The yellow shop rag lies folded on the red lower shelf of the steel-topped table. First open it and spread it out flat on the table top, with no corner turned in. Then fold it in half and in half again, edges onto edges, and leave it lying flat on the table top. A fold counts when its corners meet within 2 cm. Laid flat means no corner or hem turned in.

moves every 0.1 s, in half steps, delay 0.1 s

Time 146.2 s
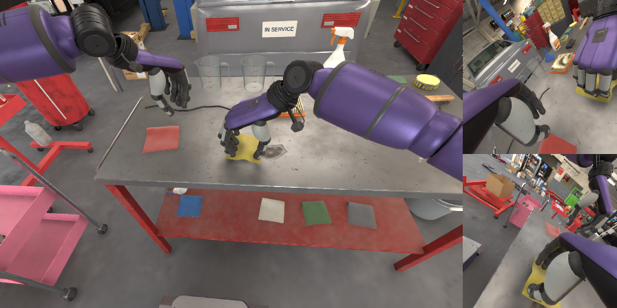C548 R501648384498600500404498526062t526538718i537626720m507626719r478627713l452630691e612574285 L439619419500600499443500418034t526448717i537388719m507388719r478387713l451384691e309542333

R510440500502506499500
R517434500499512498500
R534446500497522500500
R551460505498532501500
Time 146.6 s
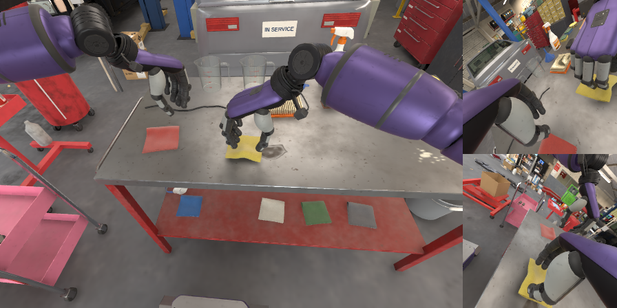C548 R504636384499600501406499533062t527538718i537627720m507626719r478627713l452630691e615569285 L439619419500600499443500418034t526448717i537388719m507388719r478387713l451384691e309542333

R560468503498536501500i500499499
R560468503500536500500
R557468503499534498500
R556468501499534498500e519482489
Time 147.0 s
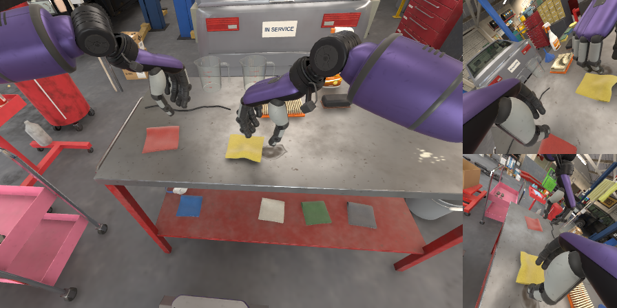C548 R517629386499600501419499558062t527538718i537626719m507626719r478627713l452630691e625566277 L439619419500600499443499418034t526448717i537388719m507388719r478387713l451384691e309542333

R554470502499532498500
R551472502499530498500
R540478500499524498500
R528484501498516497500
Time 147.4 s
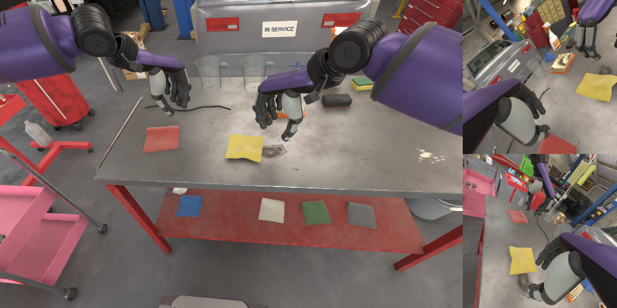C548 R528623387499600501436499577062t527538718i537626719m507626719r478627713l452630691e632561271 L439619419500600499443499418034t526448717i537388719m507388719r478387713l451384691e309542333

R514492499498506497500
R503498500499500498500
R499500498
hold
